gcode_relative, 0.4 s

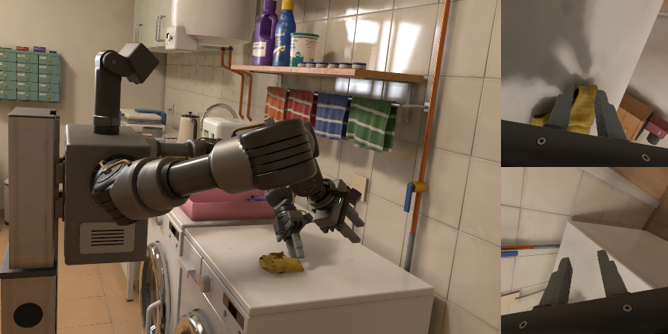R 583 -323 1049, 76 8 -64, -50 -56 -66, 34. L 584 -51 879, 1 -71 -71, 2 -71 71, 27. Base. Camera -50 -1242 1375, 36 92 -18, 93 -35 8

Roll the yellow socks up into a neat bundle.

T2 G91 G1 X0.0 Y0.0 Z0.0 A0.0 B0.0 C0.0 S14.7
